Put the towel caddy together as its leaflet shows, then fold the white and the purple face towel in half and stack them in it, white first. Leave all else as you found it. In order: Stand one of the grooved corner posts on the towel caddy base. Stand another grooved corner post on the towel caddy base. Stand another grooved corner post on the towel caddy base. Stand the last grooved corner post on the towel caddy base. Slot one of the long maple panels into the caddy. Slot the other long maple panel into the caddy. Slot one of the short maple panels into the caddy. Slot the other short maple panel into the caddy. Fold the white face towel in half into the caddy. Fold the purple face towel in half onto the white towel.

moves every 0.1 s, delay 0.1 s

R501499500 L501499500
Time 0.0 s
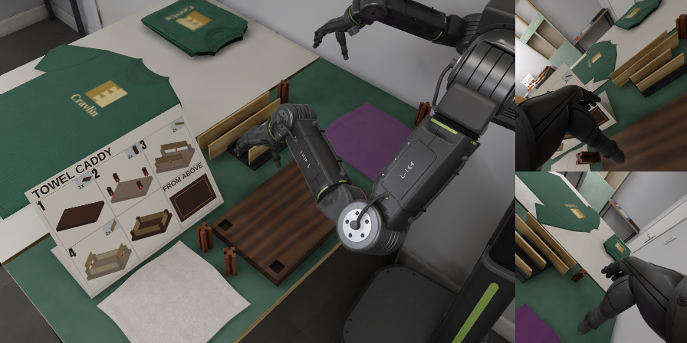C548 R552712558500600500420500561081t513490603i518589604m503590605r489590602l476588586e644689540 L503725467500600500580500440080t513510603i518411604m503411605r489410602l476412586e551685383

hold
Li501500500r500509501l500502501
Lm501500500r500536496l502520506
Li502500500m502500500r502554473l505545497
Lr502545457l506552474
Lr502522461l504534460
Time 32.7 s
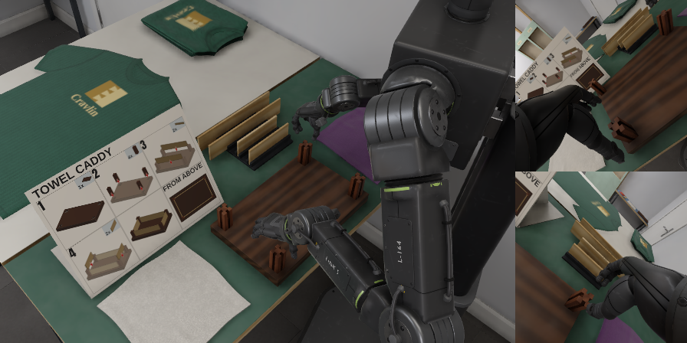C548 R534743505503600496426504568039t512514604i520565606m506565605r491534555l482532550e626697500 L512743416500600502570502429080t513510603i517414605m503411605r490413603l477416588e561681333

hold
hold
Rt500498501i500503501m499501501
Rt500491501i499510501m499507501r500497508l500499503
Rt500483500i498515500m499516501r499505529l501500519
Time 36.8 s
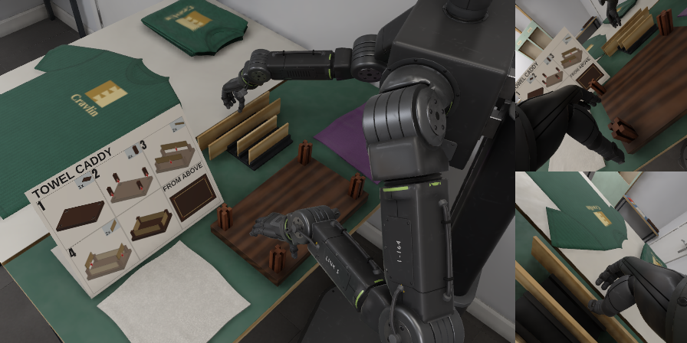C548 R483754544504600496420505560027t512520605i518559606m503559605r489559602l477561592e571688514 L512743416500600502570502429080t513510603i517412605m503411605r489410602l477412586e561681333

hold
hold
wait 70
R501500500
R501506500
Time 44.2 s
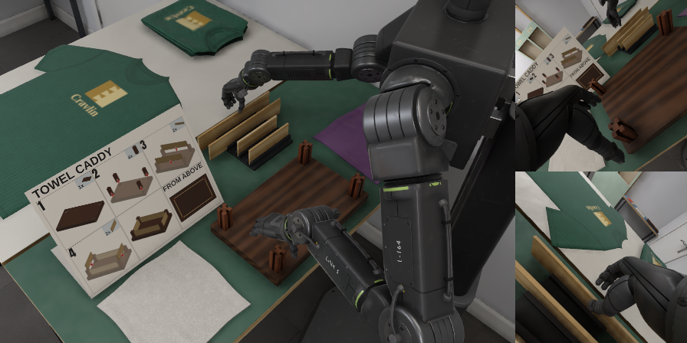C548 R483754544504600497420505560027t512520605i518559606m503559605r489559602l477561592e571688514 L512743416500600502570502429080t513510603i517412605m503411605r489410602l477412586e561681333

R501513500t500503500i500496500m500497500r500496500l500497500
R501518500t500506500i500494500m500495500r500495500l500495500
R501520500l500495500
R500520499t500504499i500497499m500499500
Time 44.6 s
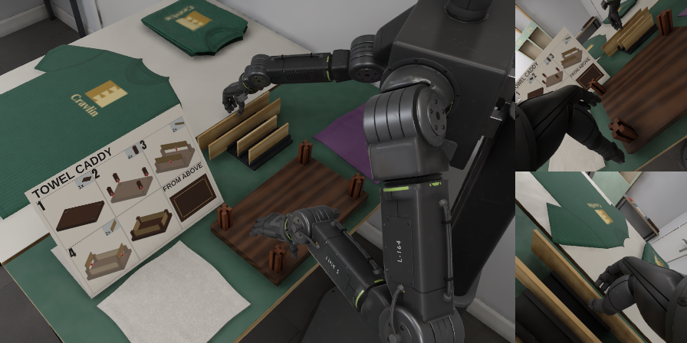C548 R483759544504600497420505560019t512523605i518555606m503556605r489555602l477558592e569688513 L512743416500600502570502429080t513510603i517412605m503411605r489410602l477412586e561681333

R501517500t501506499i500497499m500498500
R501510500t500501500i499500500
Ri500501500
R501500500
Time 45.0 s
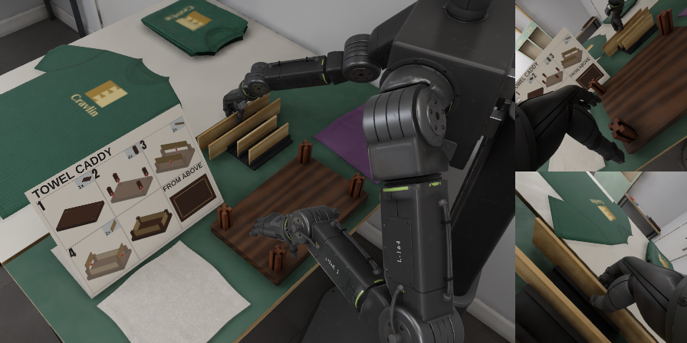C548 R483764544504600497420505560013t513527604i517552605m503553605r489554602l477556592e565686511 L512743416500600502570502429080t513510603i517412605m503411605r489410602l477412586e561681333

Rt500502500i500498500m500497500r500496500l500497500
Rt500505500i500496500m500495500r500494500l500495500
Rm500495500l500495500
Rt500504500i500495500m500495500r500494500l500495500
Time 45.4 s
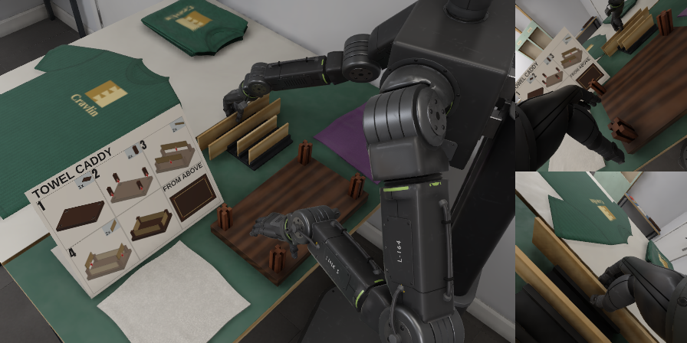C548 R483764544504600497420505560008t513529604i518550605m503550605r489550603l477552592e565686511 L512743416500600502570502429080t513510603i517412605m503411605r489410602l477412586e561681333

Rt500504500i500496500m500495500r500494500l500495500
Rt500505500m500495500r500494500l500495500
Rt500502499i500499499m500499499l500495500
Rt500506498i500498499
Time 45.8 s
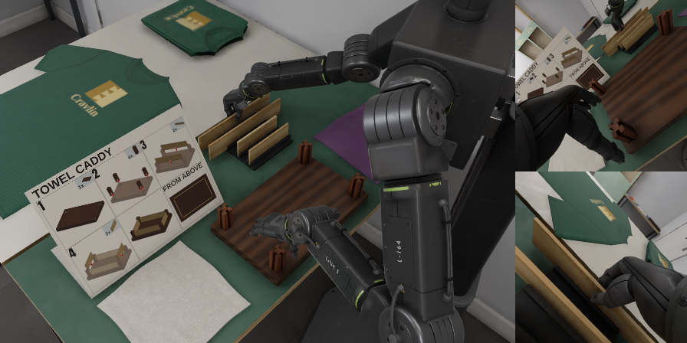C548 R483764544504600497420505560003t513531605i518548606m503545606r489544603l476546592e565686511 L512743416500600502570502429080t513510603i517412605m503411605r489410602l477412586e561681333

R501499500
R501491500t500508498i500496500m500498500r501498499l501497500
R501480500i500496499
R501464500
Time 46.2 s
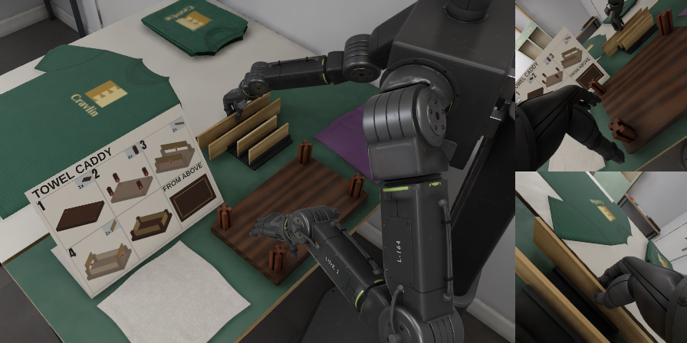C548 R483763544504600497420505560003t513532605i518548606m503546605r489543603l477543592e565687511 L512743416500600502570502429080t513510603i517412605m503411605r489410602l477412586e561681333

R502452499
R503442497
R505441493e519501514
R514455478500499499500
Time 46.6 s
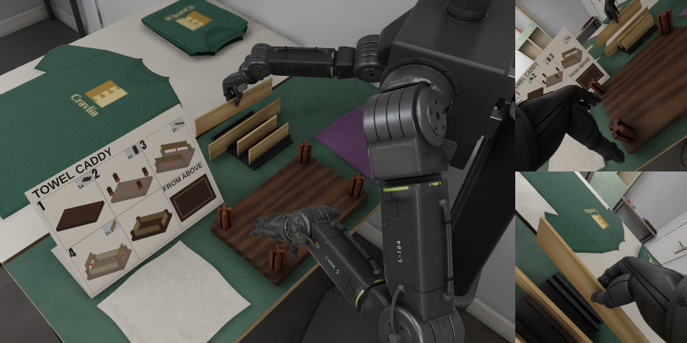C548 R483746544503600497420504560002t513532605i518548606m503545606r490543603l477541592e573689515 L512743416500600502570502429080t513510603i517412605m503411605r489410602l477412586e561681333

R524473462
R532489450
R535496445499499500500
R534499443
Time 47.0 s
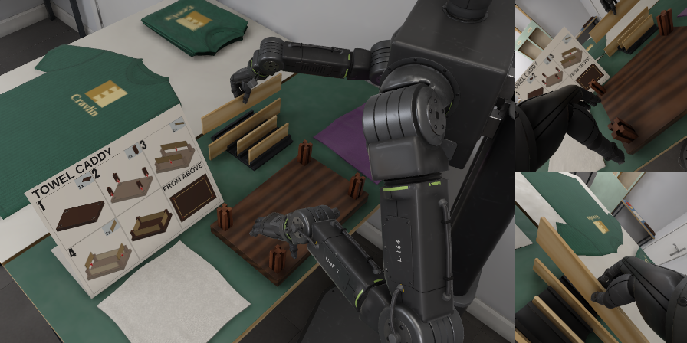C548 R491737531504600497420505559002t513532605i518548606m503545606r490543603l477541592e583693515 L512743416500600502570502429080t513510603i517412605m503411605r489410602l477412586e561681333

R531500441
R526500440
R522501438
R518501436
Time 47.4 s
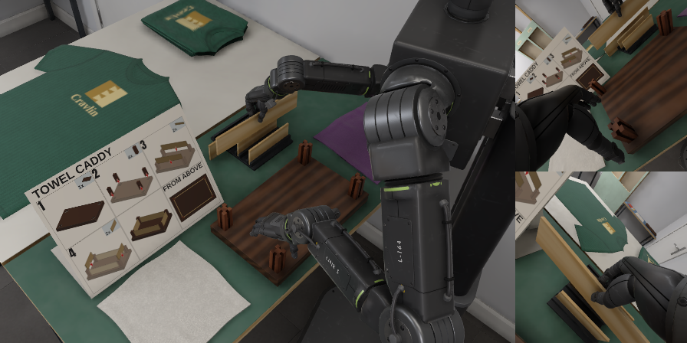C548 R502737511503600497419505559002t513532605i518548606m503545606r490543603l477541592e594698507 L512743416500600502570502429080t513511603i517412605m503411605r489410602l477412586e561681333

R514501435e507509470
R510501436m501498499r500499500e503509461
R507501439e502508450
R504500448500499500500e502506450
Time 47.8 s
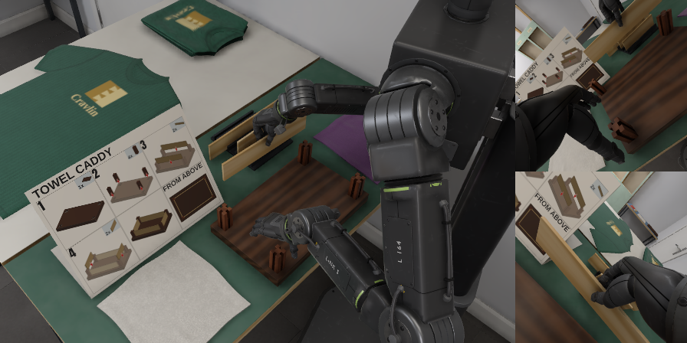C548 R506737488503600497419505559002t513532605i518548606m503545606r490543603l477541592e597702495 L512743416500600502570502429080t513510603i517412605m503411605r489410602l477412586e561681333

R503500459e502503460
R502502476e501501477
R502504490
R502505499
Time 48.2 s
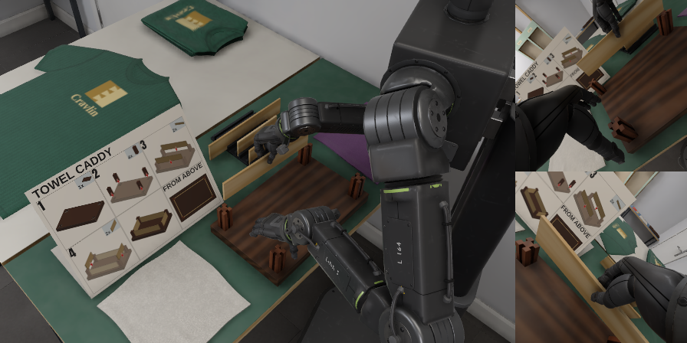C548 R507738475504600497419505558002t513532605i518548606m504545606r490543603l477541592e597703481 L512743416500600502570502429080t513510603i517412605m503411605r489410602l477412586e561681333

R501505501
hold
R501502500
hold
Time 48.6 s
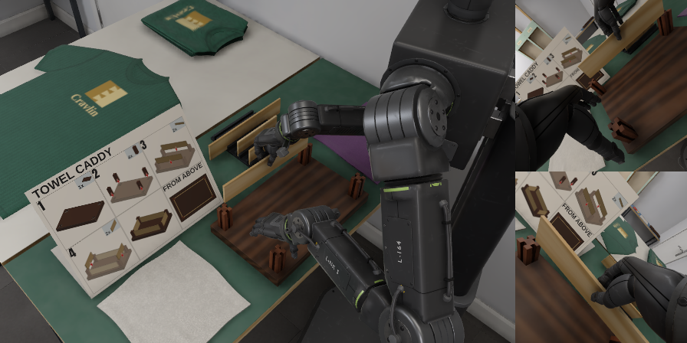C548 R507739475504600497419505558002t513532605i518548606m504545606r490543603l477541592e598703480 L512743416500600502570502429080t513510603i517412605m503411605r489410602l477412586e561681333

hold
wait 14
Rt501507498
hold
hold
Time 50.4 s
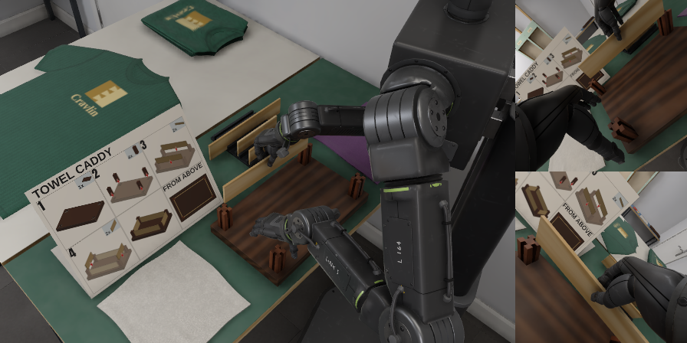C548 R507740475504600497419505558002t513532605i518548606m504545606r490543603l477541592e598703480 L512743416500600502570502429080t513511603i517412605m503411605r489410602l477412586e561681333

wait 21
Rt499507498
hold
hold
hold
hold
R500499500501496501500
R500499500501493501500
R500501500501494501500
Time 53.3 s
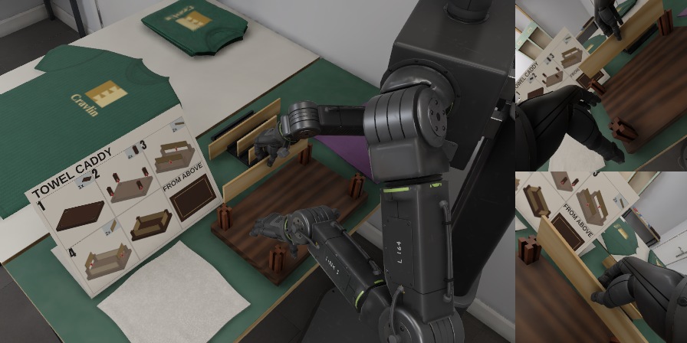C548 R507740475503600498417504556002t513532605i518548606m504545606r490543603l477541592e598703480 L512743416500600502570502429080t513510603i517412605m503411605r489410602l477412586e561681333

R501502501
R500503502
R500503502
R502503500
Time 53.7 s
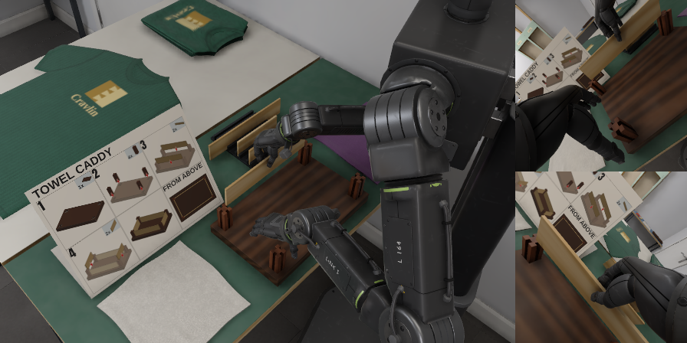C548 R506741475503600498415503553002t513532605i518548606m504545606r490543603l477541592e598703482 L512743416500600502570502429080t513510603i517412605m503411605r489410602l477412586e561681333

R504502498
R504502500
R503502503
R501503505
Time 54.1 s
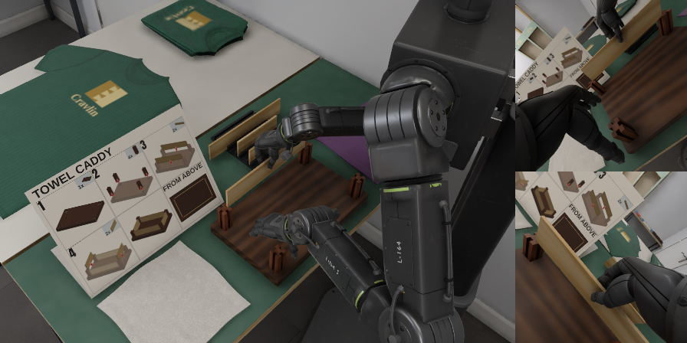C548 R507742475503600498415503553002t513532605i518548606m504545606r490543603l477541592e599703482 L512743416500600502570502429080t513511603i517412605m503411605r489410602l477412586e561681333

R500504504
R501503501
R503502498
R502504497501500500500
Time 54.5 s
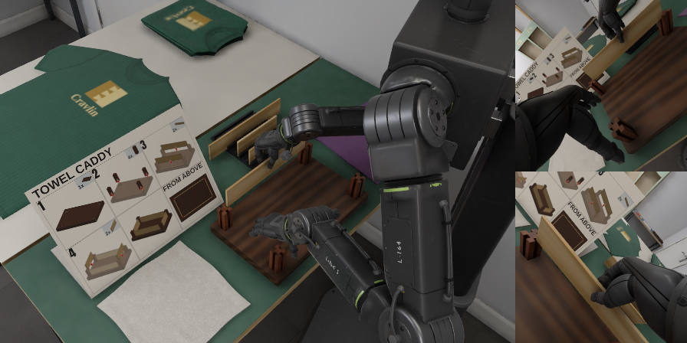C548 R507743476503600498415503553002t513532605i518548606m504545606r490543603l477541592e599703483 L512743416500600502570502429080t513510603i517412605m503411605r489410602l477412586e561681333

R500507498501500499500
R499506500
hold
hold
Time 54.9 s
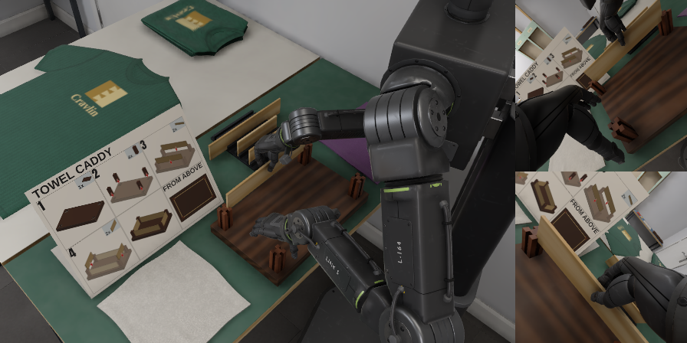C548 R507745475504600499415504553002t513532605i518548606m504545606r490543603l477541592e599703482 L512743416500600502570502429080t513511603i517412605m503411605r489410602l477412586e561681333

hold
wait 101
R501509500
R501518500
R501526500501500500500
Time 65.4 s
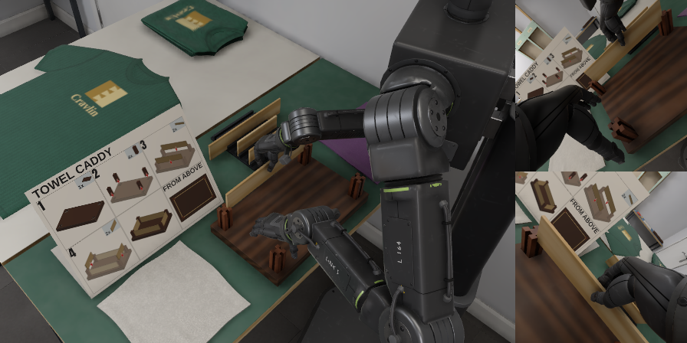C548 R507746475504600499415504553002t513532605i518548606m504545606r490543603l477541592e599703482 L512743416500600502570502429080t513510603i517412605m503411605r489410602l477412586e561681333

R501528500
R501526500
R501522500t500506498i500498499
R501514501t500502500i500499500m500499500
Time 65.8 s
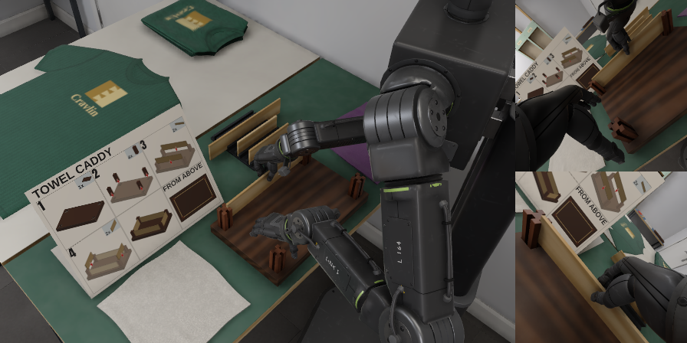C548 R507755475504600500415503553002t513532605i518548606m504545606r490543603l477541592e598703481 L512743416500600502570502429080t513511603i517412605m503411605r489410602l477412586e561681333

Rt500499500i500501500m500501500r500501500l500501500
Rt500499500i500501500m500502500r500502500l500502500
Rt500498500i500502500m500503500r500503500l500503500
R501500500t500497500i500503500m500503500r500503500l500503500
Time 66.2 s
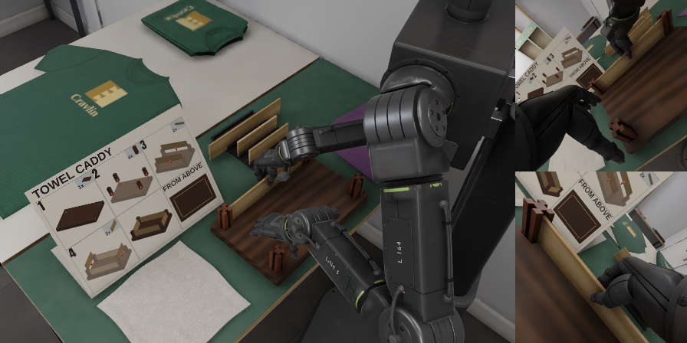C548 R507759475504600500415503553005t513530605i518549606m504546606r490543603l477542592e598703481 L512743416500600502570502429080t513511603i517412605m503411605r489410602l477412586e561681333

Rt500494500i500506500m500506500r500507500l499506500
Ri500504500r500509500l500511500
Rt499497499i500502500r500507499l500509500
Rt499500499l500506500
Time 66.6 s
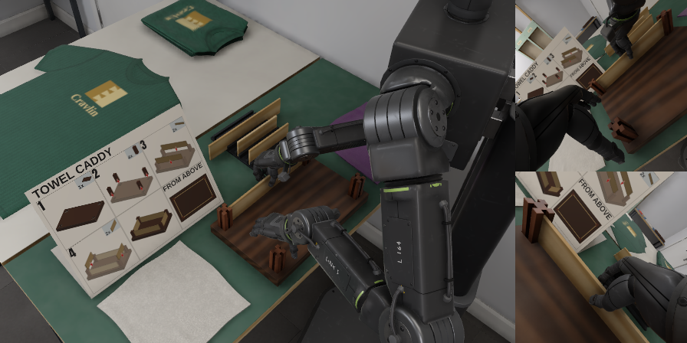C548 R507759475504600500415503553015t513525605i518554606m504552606r490550603l477549592e598703481 L512743416500600502570502429080t513511603i517412605m503411605r489410602l477412586e561681333

Rl500503500
hold
R501498501 L499500500
R501490501 L491498501500497500500
R500481502t500497500i499502499m500503499r500503500l500502500 L480497501500494500500
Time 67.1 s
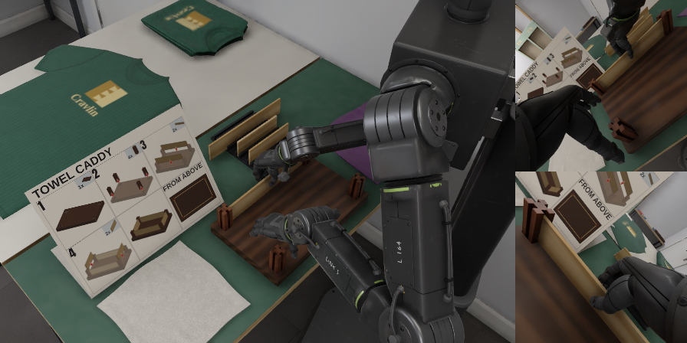C548 R507759475504600500415503553015t512525604i518554606m504553606r490554602l477555592e598703481 L512743416500600502570502429080t513511603i517412605m503411605r489410602l477412586e561681333

R498472511t500495500i499505499m500506499r500506500l500505500e499499510 L465495501499489500500
R495469524t500495500i500505500r500505500 L452494501499485500500
R491477541499501500500m500503500 L444492502499483500500
R487488554499502500500 L444492502499483500500e474518523
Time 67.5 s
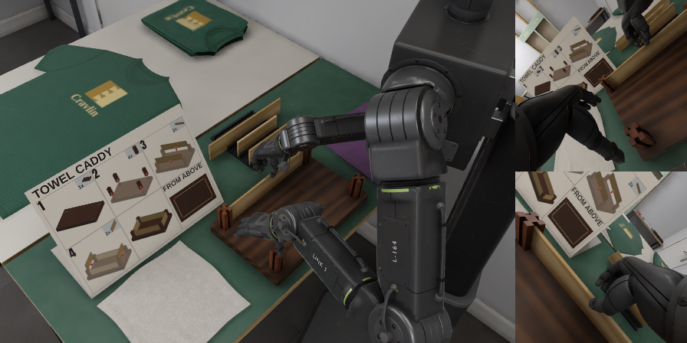C548 R506751478504600500415503553024t512522604i517558605m504558605r490558602l477559592e598703484 L501742416500600501578501437080t513511603i517412605m504411605r489410602l477412586e557685337

R485497562499503500500 L454492502499486500500
R485499564499503500500e485493538 L466494501499490501500
R486499564499503500500e485491539 L482496501499494501500
R486498564
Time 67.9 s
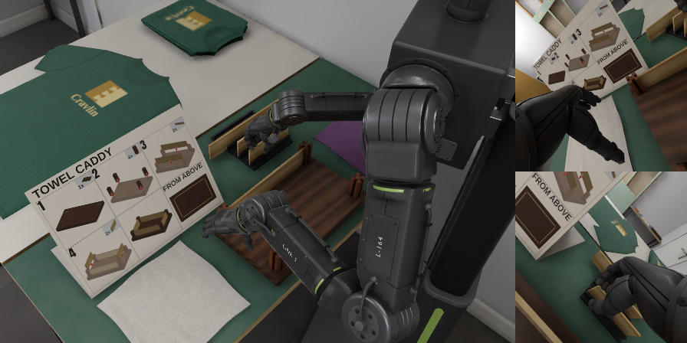C548 R501748498504600499417504555026t512520604i518559605m504559605r490559602l477560592e594702494 L484740416500600500588500452080t513511603i517412605m504410605r489410602l477412586e549690344

R486498564499502500500 L500499500
R486499563499503501500
R486503560
R488508553500502501500
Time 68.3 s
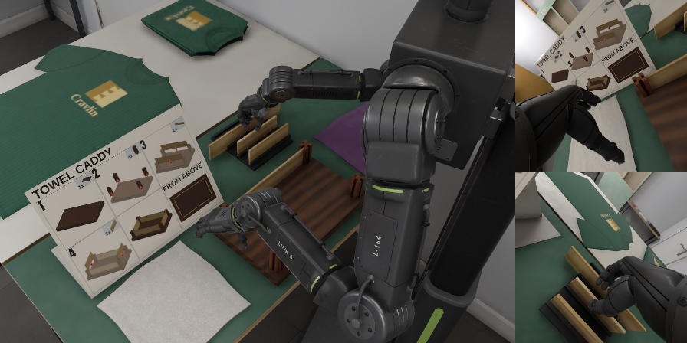C548 R495748521504600497418505558026t512520604i518559605m504559605r490559602l477560592e588698506 L482740417500600500589500454080t513511603i517412605m504410605r489410602l477412586e548691345

R492513537500502500500
R497516520
R500512506
hold
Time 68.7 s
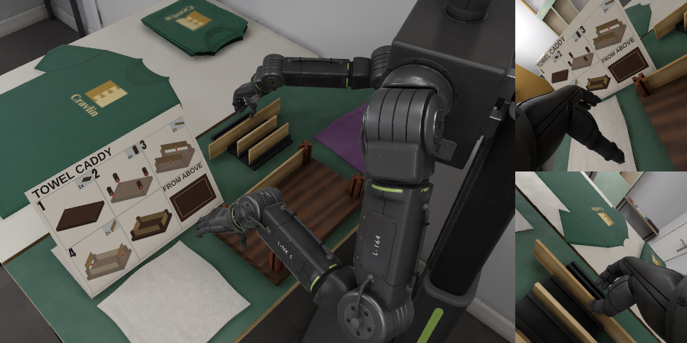C548 R492752536504600496420506559026t512520604i518559605m504559605r490559602l477560592e583694511 L482740417500600500589500454080t513511603i517412605m504410605r489410602l477412586e548691345

R501501499
hold
hold
hold
hold
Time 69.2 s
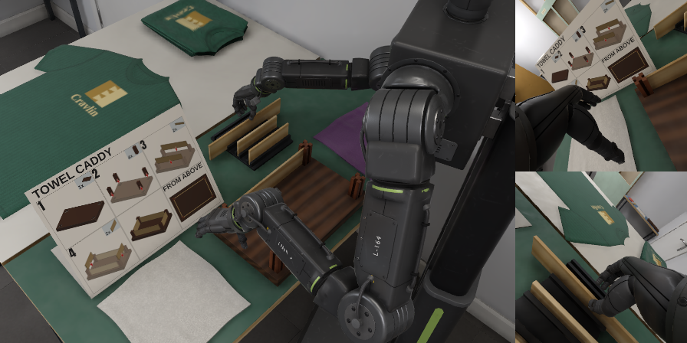C548 R492754536504600496420505560026t512520604i518559605m504559605r490559602l477560592e582694511 L482740417500600500589500454080t513511603i517412605m504410605r489410602l477412586e548691345

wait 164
R501506500
R501513500t500503500i500497500m500498500r500498500l500497500
R501519500t500505500i500495500m500496500r500495500l500495500
R501521500i500495500m500496500
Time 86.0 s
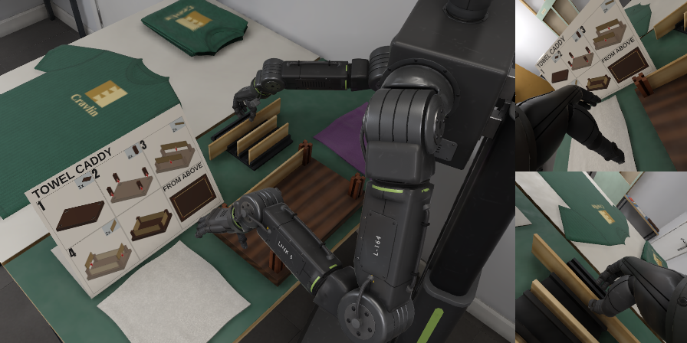C548 R492756536504600496420505560025t512521604i518558605m504558605r490559602l477560592e582694511 L482740417500600500589500454080t513511603i517412605m504410605r489410602l477412586e548691345

R501520500t500501500i500499500m499500500
R501516500t501505499i500497499m500499500
R501510500t501500500i500499500m500500501r500499500
Rt501504499i500497499m500498500
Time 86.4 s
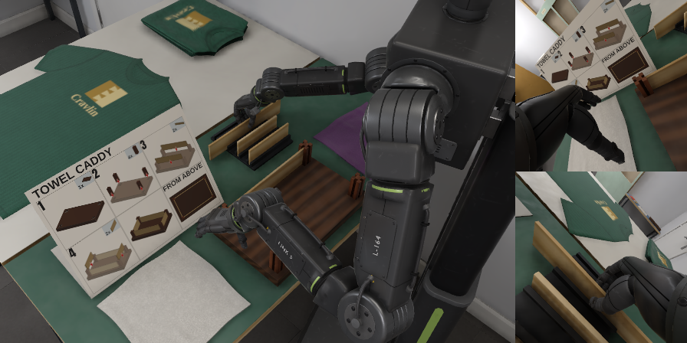C548 R492763536504600496420506560018t512525604i518554605m503556605r490554602l477555592e579694509 L482740417500600500589500454080t513511603i517412605m504410605r489410602l477412586e548691345

hold
Rt499500500i499500500r500497500l500497500
Rt500502499i500499500m500499499r500495500l500495500
Rt499501501i500498501m500495500r500496500l500495500
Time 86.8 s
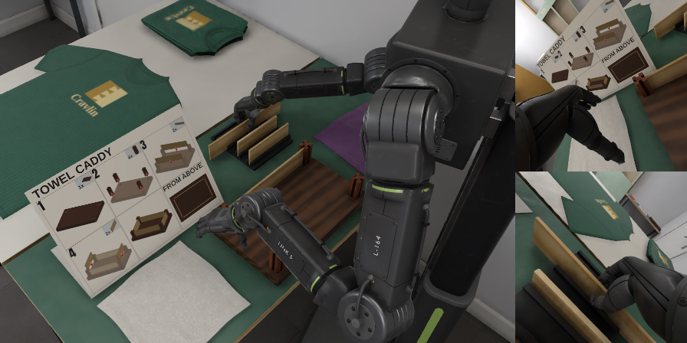C548 R492764536504600497420505560013t513528604i518552605m503554605r490552602l477554592e579694509 L482740417500600500589500454080t513511603i517412605m504410605r489410602l477412586e548691345

Ri500497500r500495500l500494500
Rt500501501i500496500r500495500l500494500
Rt500503500i500495500m500495500r500495500l500494500
Rt500504500m500495500r500495500
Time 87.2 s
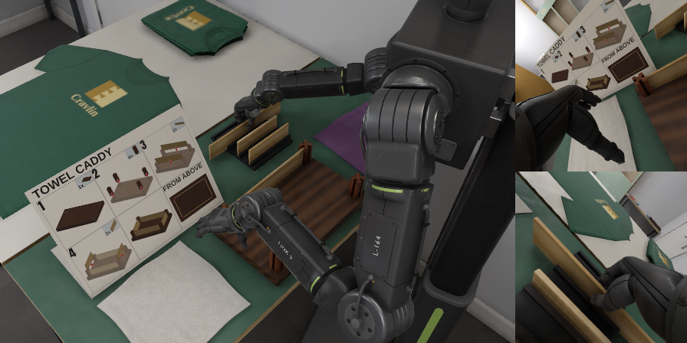C548 R492764536504600497420505560007t513529604i518549605m503549605r489546602l476547592e579694509 L482740417500600500589500454080t513511603i517412605m504410605r489410602l477412586e548691345

Rt500504500i500496500m500495500
Rt500501500i500499500
Rt500505498i500497499m500500499r500498500l500499500
R501498500t500506498
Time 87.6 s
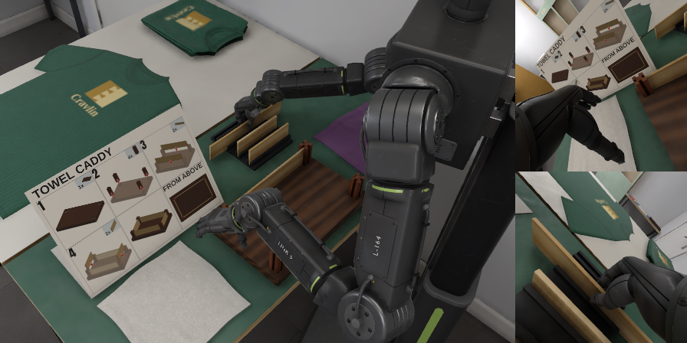C548 R492764536504600497420505560004t513529605i518547606m503545606r489543602l476544592e579694509 L482740417500600500589500454080t513511603i517412605m504410605r489410602l477412586e548691345

R501491500t500508498i500495499m500499500l500497500
R501480500m500498500
R501463500r501498499
R501449499
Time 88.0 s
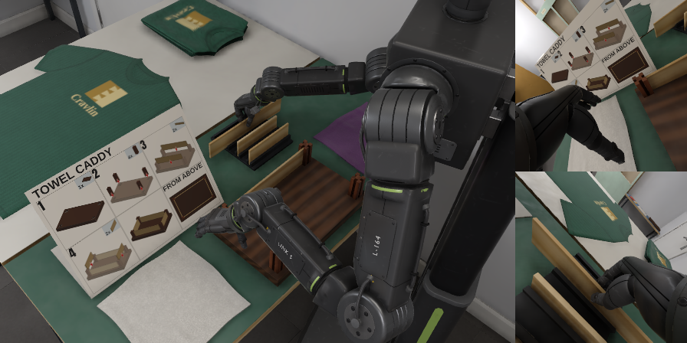C548 R492760536504600497420505560003t513530605i518546606m503545605r489543603l476541592e580694509 L482740417500600500589500454080t513511603i517412605m504410605r489410602l477412586e548691345

R503440496
R507441489e514498511
R515456473
R523476456
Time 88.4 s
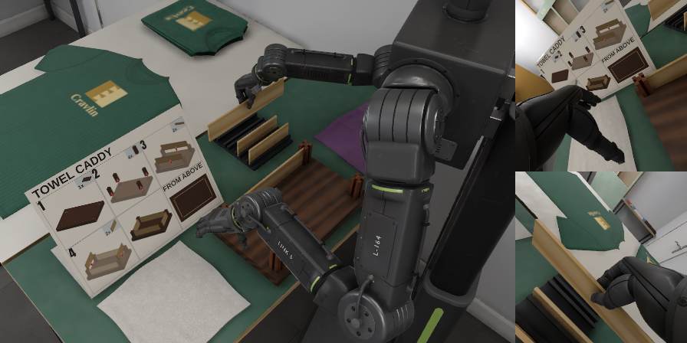C548 R493740534504600497420505560002t513531605i518546606m503545605r490542603l476541592e585694512 L482740417500600500589500454080t513511603i517412605m504410605r489410602l477412586e548691345

R530492444499499500500
R532498439
R533499438
R532500438
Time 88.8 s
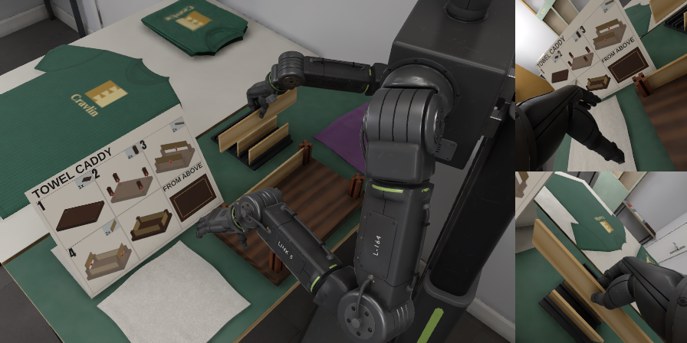C548 R503737515503600497419505559002t513531605i518546606m503545605r490542603l476541592e595698507 L482740417500600500589500454080t513511603i517412605m504410605r489410602l477412586e548691345

R532500439
R532501438
R532501438e526506463
R533500438500499499500e527504456
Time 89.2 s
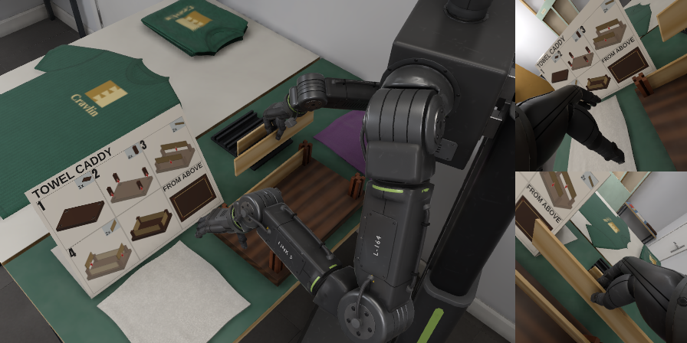C548 R514737494503600497419505559002t513531605i518546606m503545605r490542603l476541592e604702497 L482740417500600500589500454080t513511603i517412605m504410605r489410602l477412586e548691346

R533500439e528502452
R533500439e530498446
R532500439e533492437
R532500440e533486437
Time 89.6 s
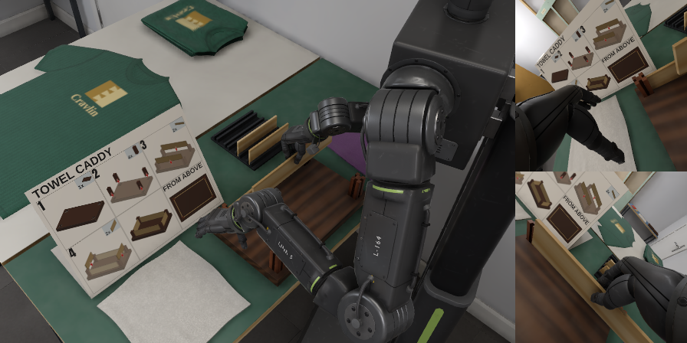C548 R525737472504600497419505558002t513531605i518546606m503545605r490542603l476541592e614703481 L482740416500600500589500454080t513511603i517412605m504410605r489410602l477412586e548691346

R532500441
R531500443
R526500452
R520500463
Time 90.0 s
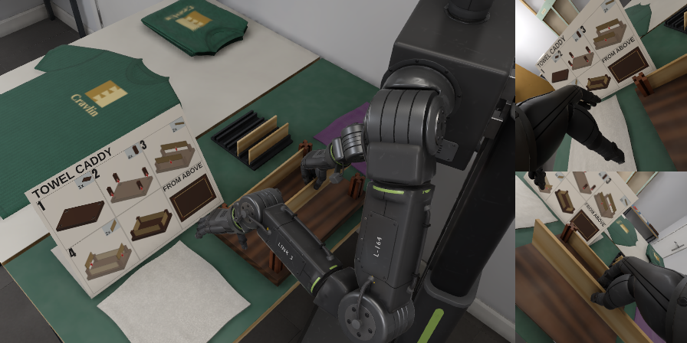C548 R535737451504600497419505558002t513531605i518546606m503545605r490542603l476541592e625698462 L482740416500600500589500454080t513511603i517412605m504410605r489410602l477412586e548691346

R512502479
R506504491
R502506498
R501505501
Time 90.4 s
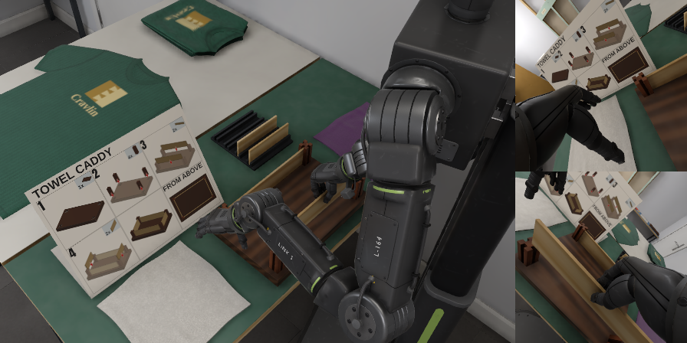C548 R539738444504600497419505558002t513531605i518546606m503545605r490542603l476541592e628695457 L482740416500600500589500454080t513511603i517412605m504411605r489410602l477412586e548691346

hold
R501502501
hold
hold
